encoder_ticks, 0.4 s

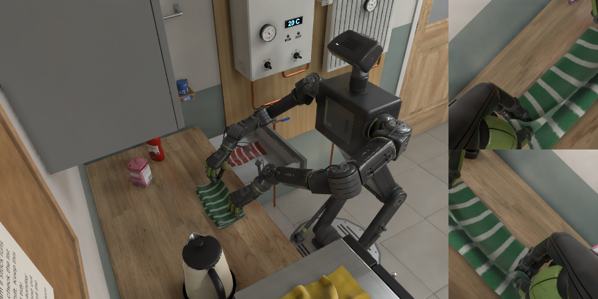R joints 37 36 -35 103 33 -66 24, 574 -183 946, 19 6 -98, 94 26 20, 0, tips 16 44 122, 21 58 126, 4 57 125, -13 52 122, -27 54 110. L joints 95 21 -116 94 38 -51 89, 580 20 943, 19 -4 -98, -95 24 -19, 0, tips 17 -45 122, 22 -58 126, 4 -54 124, -13 -50 122, -28 -53 109. Torso joints 463. Base. Camera 939 875 2002, -28 -73 -62, -90 43 -9
2471,2456,1655,3219,2421,1292,2318,0,16,44,122,21,58,126,4,57,125,-13,52,122,-27,54,110,3124,2285,731,3123,2475,1467,3060,0,17,-45,122,22,-58,126,4,-54,124,-13,-50,122,-28,-53,109,463,0,0,2048

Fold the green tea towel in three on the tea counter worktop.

2480,2455,1649,3217,2432,1267,2315,0,18,63,112,20,41,119,5,51,122,-13,52,122,-27,54,110,3129,2281,730,3116,2514,1470,3038,0,18,-64,112,20,-41,119,5,-50,122,-13,-50,122,-28,-53,109,463,0,0,2048
